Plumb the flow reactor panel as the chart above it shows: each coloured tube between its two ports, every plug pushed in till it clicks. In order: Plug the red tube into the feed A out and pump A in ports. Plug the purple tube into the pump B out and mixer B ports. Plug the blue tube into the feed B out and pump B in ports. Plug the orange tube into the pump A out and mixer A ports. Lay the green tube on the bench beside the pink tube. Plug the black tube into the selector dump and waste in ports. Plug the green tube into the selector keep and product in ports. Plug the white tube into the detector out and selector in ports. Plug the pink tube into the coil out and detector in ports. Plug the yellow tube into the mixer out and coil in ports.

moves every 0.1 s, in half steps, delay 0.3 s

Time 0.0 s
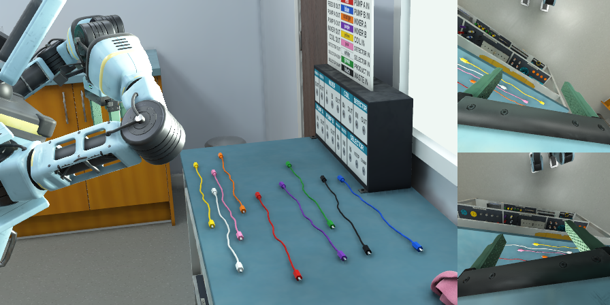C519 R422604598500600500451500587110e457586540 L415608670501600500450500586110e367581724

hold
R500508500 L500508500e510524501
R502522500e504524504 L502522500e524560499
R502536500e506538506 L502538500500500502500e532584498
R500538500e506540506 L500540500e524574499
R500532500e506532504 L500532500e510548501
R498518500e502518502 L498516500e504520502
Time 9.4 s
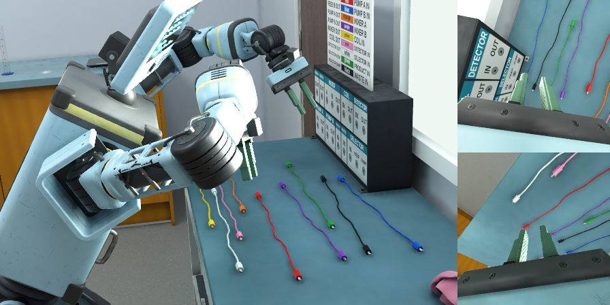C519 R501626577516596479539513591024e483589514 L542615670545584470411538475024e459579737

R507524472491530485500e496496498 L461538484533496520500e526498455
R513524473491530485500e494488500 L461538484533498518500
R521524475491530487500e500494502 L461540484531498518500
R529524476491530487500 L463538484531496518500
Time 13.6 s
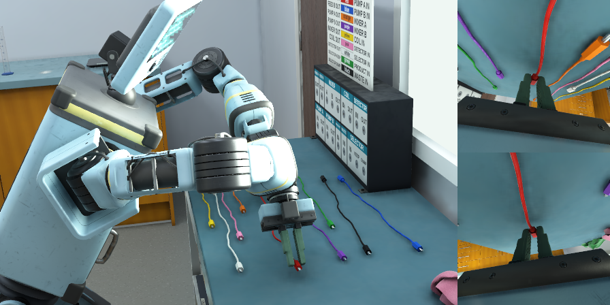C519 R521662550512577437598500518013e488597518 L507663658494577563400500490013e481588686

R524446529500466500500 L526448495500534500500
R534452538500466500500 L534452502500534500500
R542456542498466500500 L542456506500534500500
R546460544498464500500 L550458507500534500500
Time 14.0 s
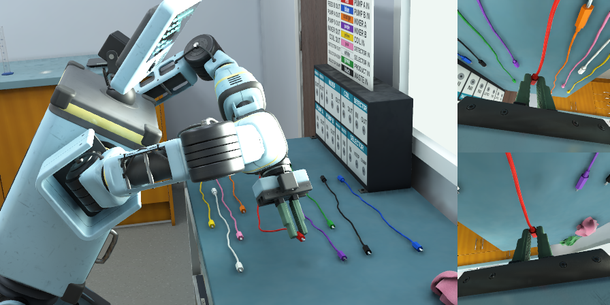C519 R524649555526577442591500541013e485590517 L510649656509577564401500515013e477579685

R548462545500464500500 L554460509500534500500
R548462545502466500500e501482516 L554460511500534500500
R548462547500466500500e501482516 L554462509500534500500
R546462546500466500500e501484516 L554462509500534500500
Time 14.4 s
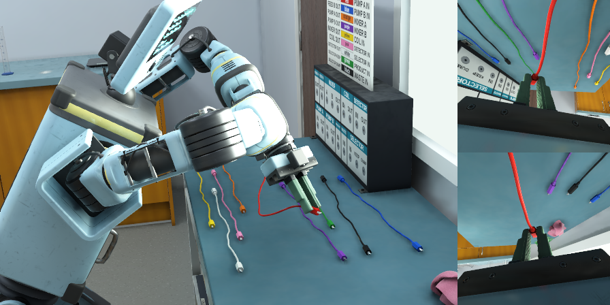C519 R533639564541577450577501564013e485585520 L519640657525577559408500540013e474574690

R546462544500466500500e503492512 L554462509500536500500
R546462544500464500500e510508509 L552460509498536500500e500508540
R546464544500466500500e514514509 L552462509498534500500
R544466544500468500500 L550464509500532500500
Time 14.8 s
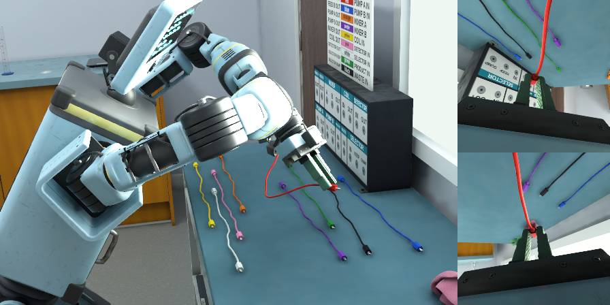C519 R544630574552577463557501582013e486582524 L531631659540577550422499563013e472572695

R540468540502470498500 L544464506500530498500
R527476527502478498500 L530476506500522500500
R515484517500486500500 L520486503500514500500
R508494508 L510494501
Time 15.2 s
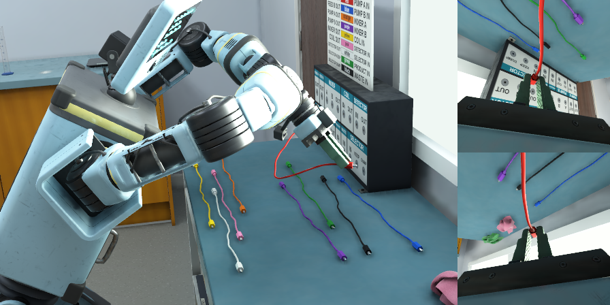C519 R554622584560577478534501594013e488583527 L543622661551577538441500581013e472573703

R504500504500498500500
R500500500
hold
hold
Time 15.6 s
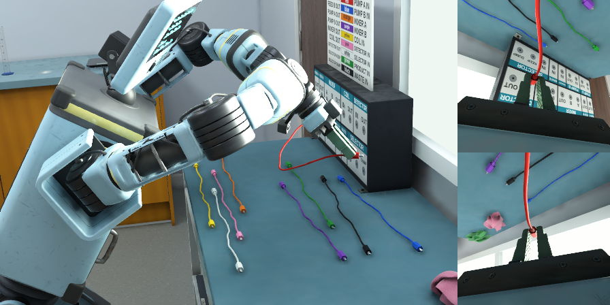C519 R557619587562577483526500597013e489583529 L546619662555577534448500586013e471573705

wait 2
B500501500
B500504500
B500507500
B499510500
B499512500
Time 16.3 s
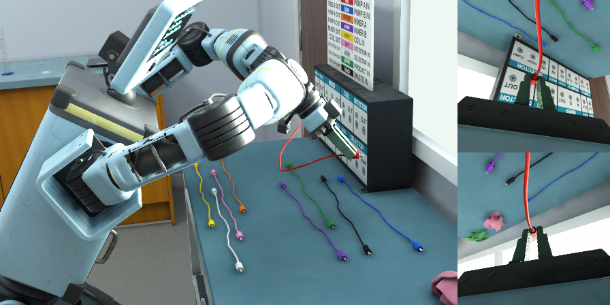C519 R557619587562577484526500597013e489583529 L546619662555577534448500585013e471573705

B500514500
B500517500
L502500500 B500519500
B500521500
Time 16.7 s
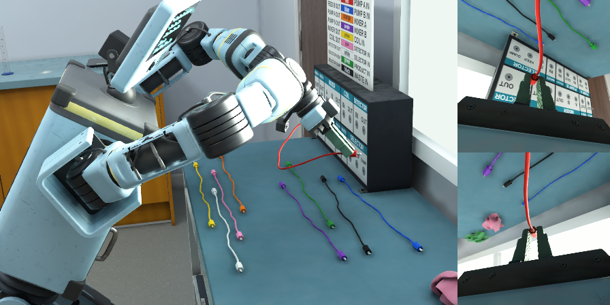C519 R556619591562577483526500597013e488583533 L545619666555577534448500585013e470573709

B500524500
B500526499
B500527499
B499529500
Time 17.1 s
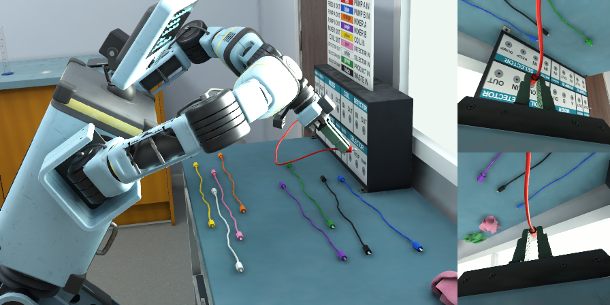C519 R555619599562577483526500597013e487583541 L544619674555577534448500585013e469573717

B499531500
B500533500
B500534500
B499535500
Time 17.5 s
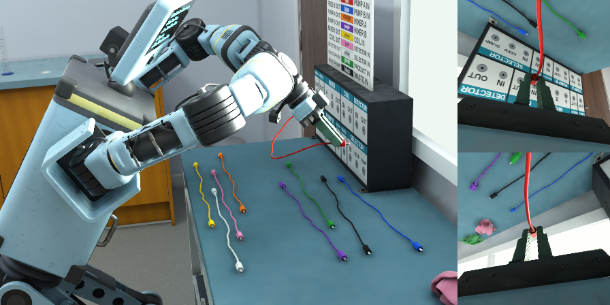C519 R553619611562577483526500597013e485583553 L542619685555577534448500586013e467573729

B499537500
B500537499
B500538499
B500538500
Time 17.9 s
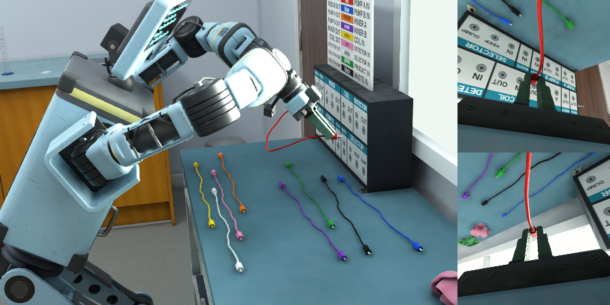C519 R550619626562577483526500597013e482583568 L540619700555577534448500586013e465573744

B499539500
B499539500
B499539500
B500539500
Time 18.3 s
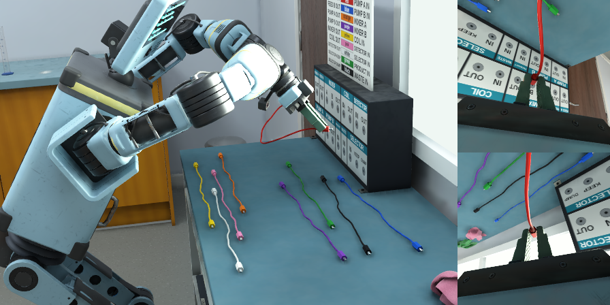C519 R548619642562577483526500597013e479583584 L537619717555577533448500586013e462573761

B500539499
B500538499
B499538500
B499537500
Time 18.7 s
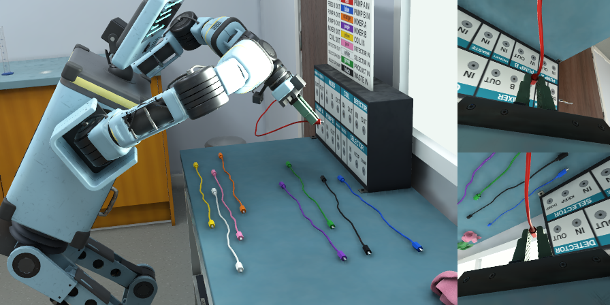C519 R545619660562577483526500597013e477583601 L534619734555577533448500586013e459573778

B500535500
B500534500
B500533500
B499532499
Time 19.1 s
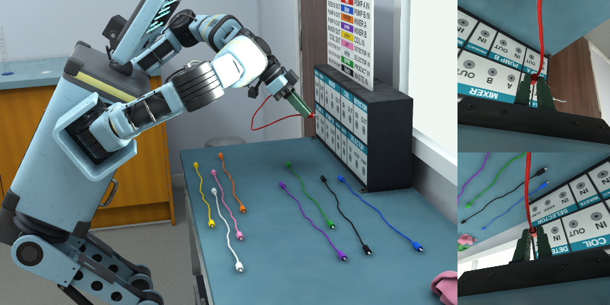C519 R542619676562577483526500597013e474583618 L532619751555577533448500586013e457573794

B499530499
B500528500
B500526500
B500524500
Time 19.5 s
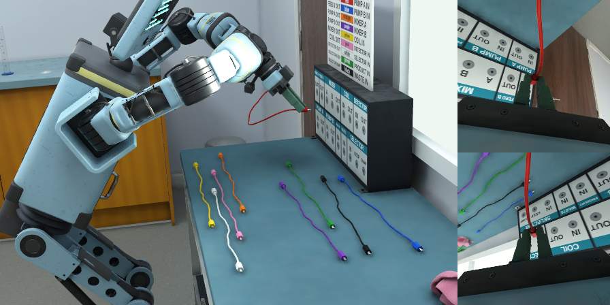C519 R540619691562577483526500596013e471583632 L529619765555577533449500586013e455573809

B500522500
B500520500
B499518500
B499515500
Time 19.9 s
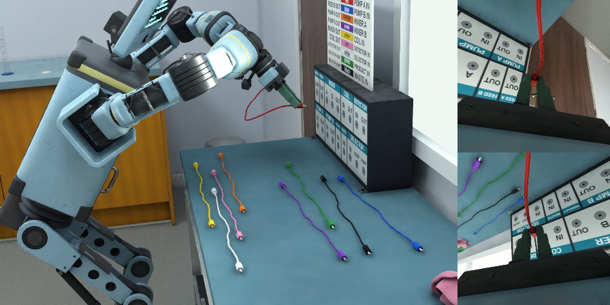C519 R538619702562577483526500596013e469583644 L528619777555577533449500586013e453573821

B500513500
B500510500
B500507500
B500505500
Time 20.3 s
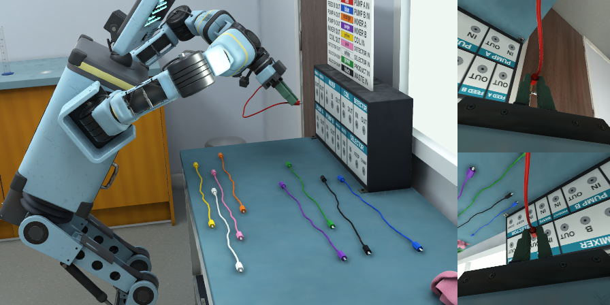C519 R536619710562577483526500596013e468583652 L526619785555577533449500586013e451573828

hold
hold
hold
hold
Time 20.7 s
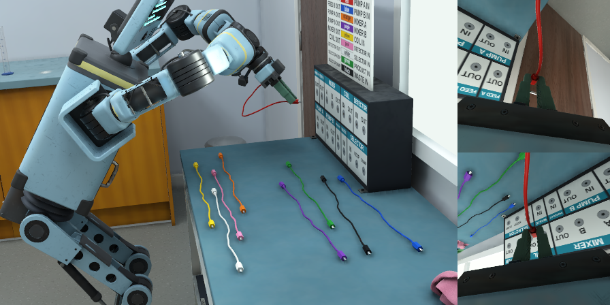C519 R536619713562577483526500596013e468583655 L526619788555577533449500586013e451573832

hold
R502500506500496500500 L508514496500504500500
R505502514500490500500 L520532491500510500500
R509504526500482500500 L535556486500518500500
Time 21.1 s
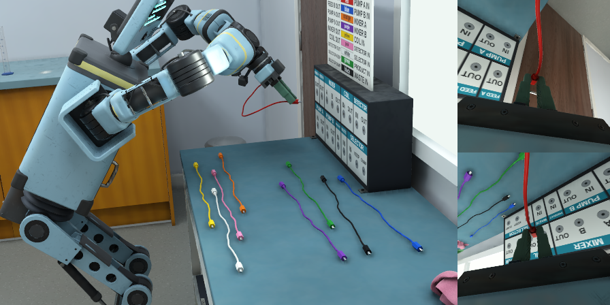C519 R536619713562577483526500596013e467583655 L526619788555577533449500586013e451573832

R512504535500474500500 L547574480500526500500
R514504541500470500500 L553586477498530500500
R514506543500470500500 L553586477498530500500
R512506541500470500500 L551582477500528498500
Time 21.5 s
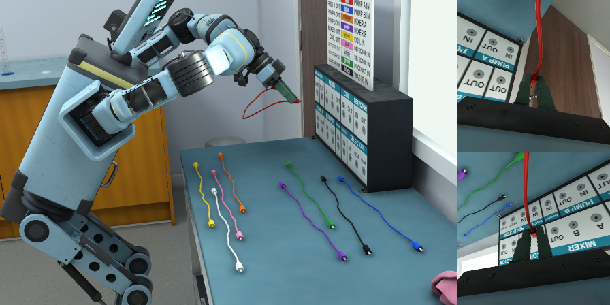C519 R537620717563577488519500598013e468583656 L530626786557577529455499589013e454577832

R510504535502474498500 L547576478500526498500
R507504524502482500500 L535556484498520500500
R503502514500488500500 L521534489498512500500
R502500508 L510514495
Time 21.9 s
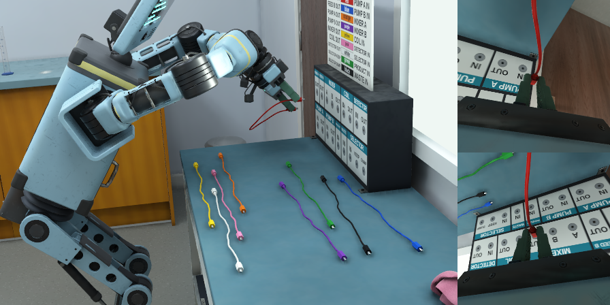C519 R540621726564577502496501600013e470586657 L542645781562577516476499597013e460589831

L502504498500502500500
hold
hold
L516512505
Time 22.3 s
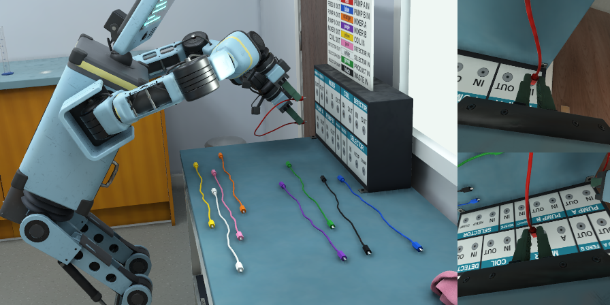C519 R541621730564576509486500599013e471587658 L547653779563577509485500599013e462596829

L530522508
L536520506
L534512504500502498500
L526504503
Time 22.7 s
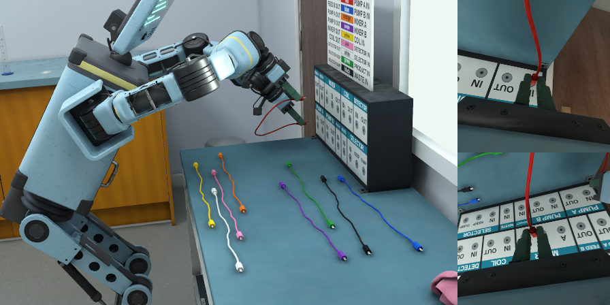C519 R541621730564576509486500599013e471587658 L550655779563577509486500599013e462597829

L520500503
L518498501
L518498501
R500500500 L520500503
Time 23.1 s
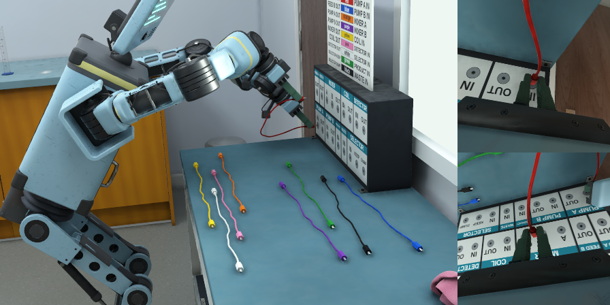C519 R541621730564576509486500599013e471587658 L556657780564577509487500599013e464602825

L522500503
L518500503
hold
hold
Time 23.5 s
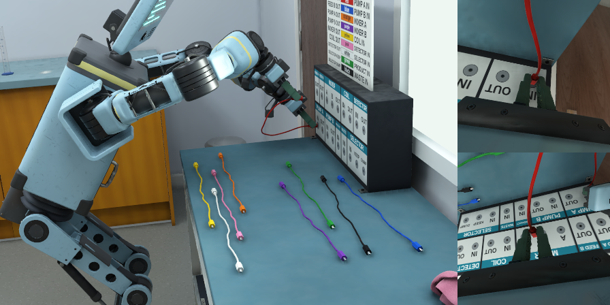C519 R541621730564576509486500599013e471587658 L559657781563577509486500599013e464604823

L506500500
L498500500
L496500500
hold
hold
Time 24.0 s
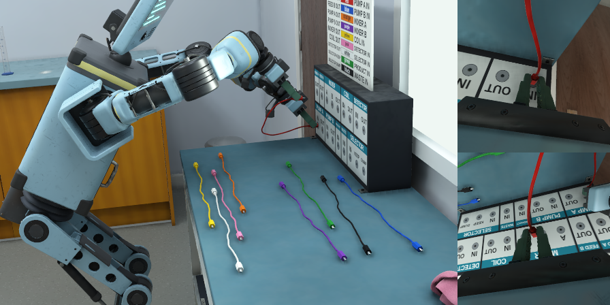C519 R541621730564576509486500599013e471587658 L559657781563577509486500599013e465604823

L498500498500500502514
L498498498500500502511
L498498500
hold
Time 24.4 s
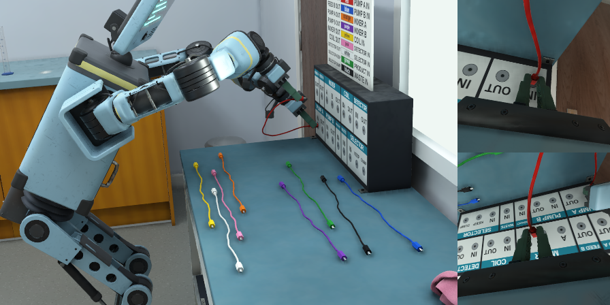C519 R541621730564576509486500599013e471587658 L559657781564576509487500599013e465603824

hold
hold
R501502510 L494492500
R503502526 L486482501
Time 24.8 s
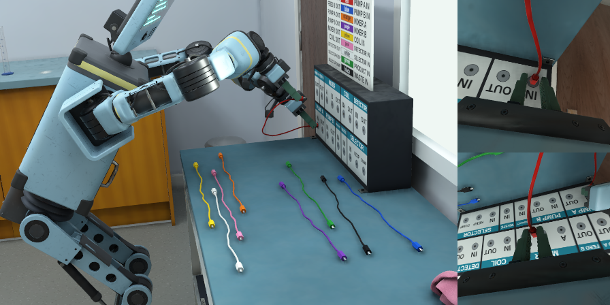C519 R541621730564576509486500599013e471587658 L558657780563577509487500599024e464603823

R503504548 L473468513500498500500
R507506566 L462456530500496500500e482452545
R508508581 L455448552500494500500e475444559
R508506585 L452448568500494500500
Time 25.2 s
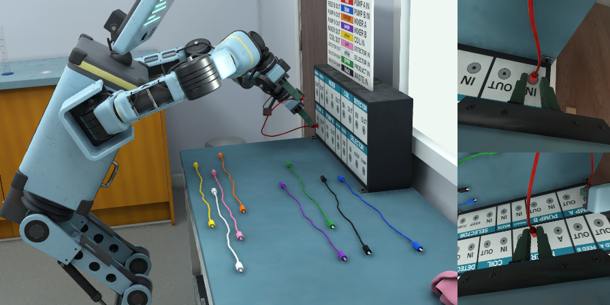C519 R542621733564576509486500599013e472587660 L556655781563577509487500599024e464602825

R510506585 L450448573500494500500
R510508585 L450448573500492500500
R508508585e508500585 L452446572500492502500
R508508583 L452446574500492502500
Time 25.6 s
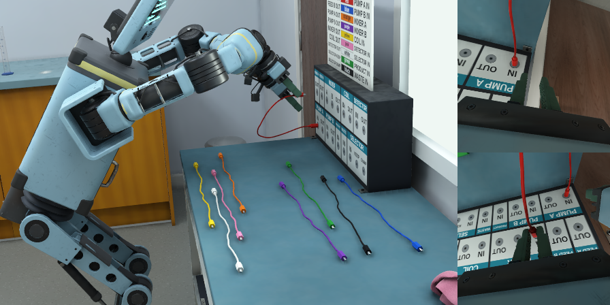C519 R544623751564577509486500599013e476586675 L546643793564576511482500598024e458591838

R508506575 L452446574500492500500
R507506566 L452446574500492500500
R504504546 L454450568500494502500e453496560
R503502526 L459454562500494502500e461512556
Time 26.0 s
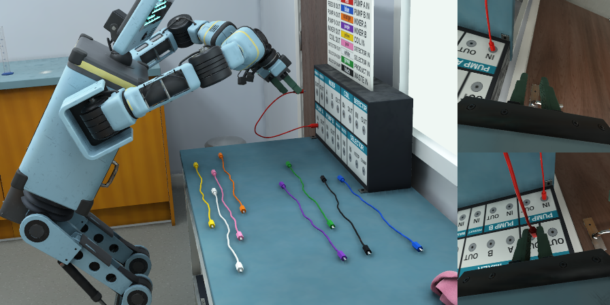C519 R546625769564577508486500599013e478587694 L535631809563576515477500597024e449583853

R501500510 L470468546e476520541
R500500504 L483480527500496500500e485512523
R500500500500500502500 L493492512
hold
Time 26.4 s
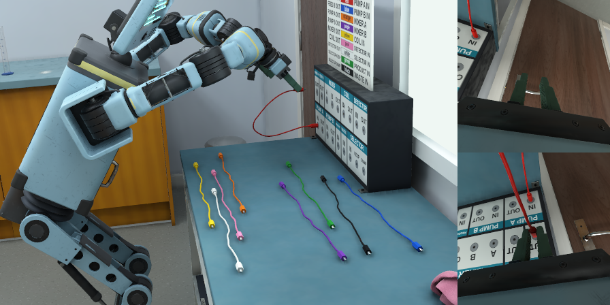C519 R547625778564576509486500599013e478589705 L525620823562576518472500596024e438582867

L500500500
hold
hold
R518510499500498498500
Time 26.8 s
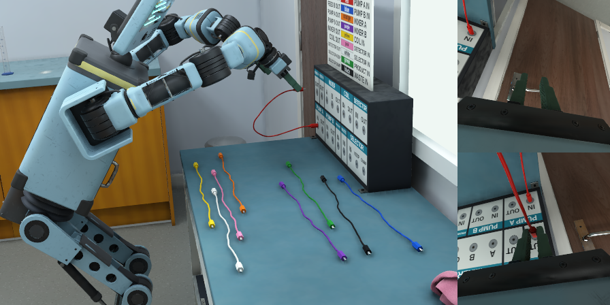C519 R547625778563577509486500599013e478589706 L524619826562576518471500596024e436583870

R534520498
R538520500
R536510502
R528504503
R520500503
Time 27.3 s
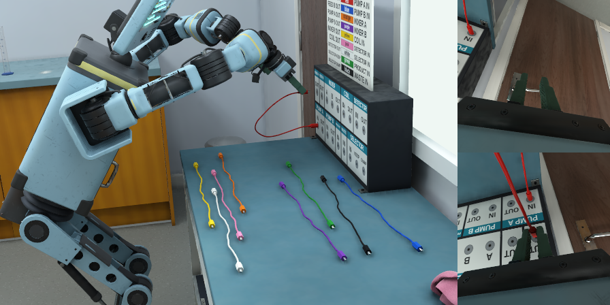C519 R551628778564576509485500599013e478591707 L524619826562576519471500596024e436583870

R516500503
R516500501
R520502501
R524502501
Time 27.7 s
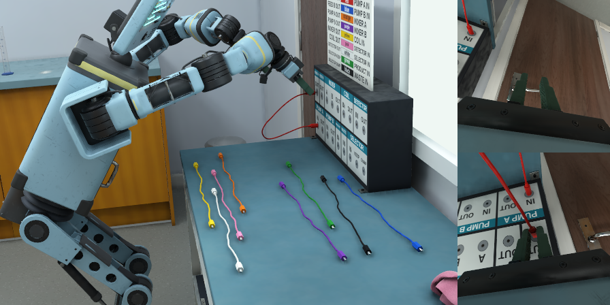C519 R557629779564576509485500599013e478594711 L523619825562576519471500596024e436583870

R520502501
hold
hold
R508502500
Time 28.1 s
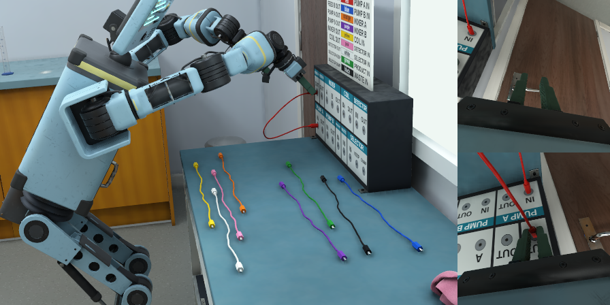C519 R559628779563577509485500599013e478595714 L523619825562576519471500596024e436583870

R500502498
R498502498
hold
hold
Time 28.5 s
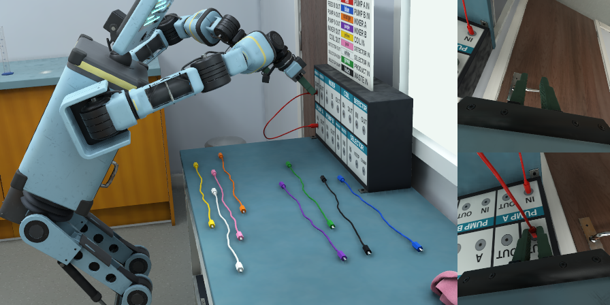C519 R559628779564577509486500599013e478595714 L523619825562576519471500596024e436583870

R500502500500500500515
R500502500500500500511
hold
hold
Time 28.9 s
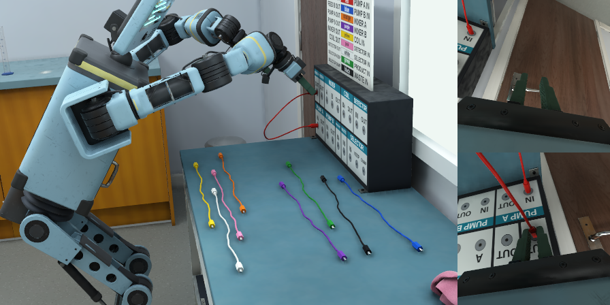C519 R559629779564576510485500599013e478595712 L524619826562576519471500596024e436583870

R498498500
hold
hold
hold
R494492500 L498500498500496500500
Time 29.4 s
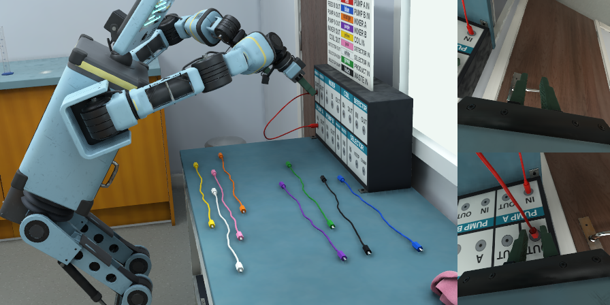C519 R558629779564576510485500599024e478595712 L524619826562576519471500596024e436583870

R486482495500502500500 L496502494502488500500
R479472479500508500500 L493502486502480500500
R476470461500516500500 L491502480500472500500
R477476443500526500500 L491502476500468500500
R480488429500534500500 L489504475500466500500
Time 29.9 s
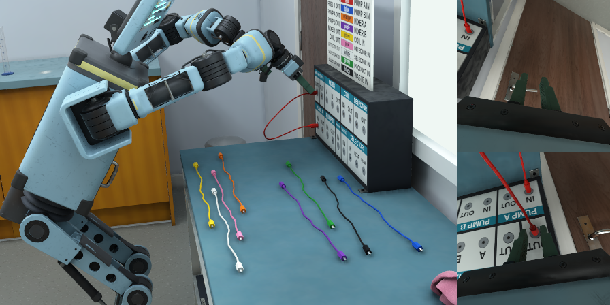C519 R556626778565576509487500599024e478593711 L523619825561576523465500594024e437582869

R482504423500536500500 L489504475500466500500
R482518423500536500500 L489504475500466500500
R482526425500536502500 L489504475502466500500
R482528427500536502500 L487502475502468500500
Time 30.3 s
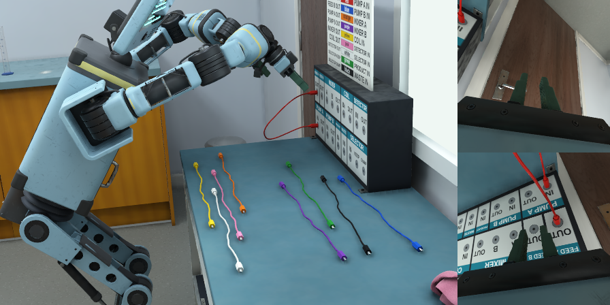C519 R551622765565576495508500600024e478587702 L521620819553576536443500582024e442580860

R482530427500536500500e500496468 L487504475500468500500
R482532427500536500500 L487504475500466500500
R480532427500536500500 L487504473500466500500
R480534427500536502500 L487502473500468500500
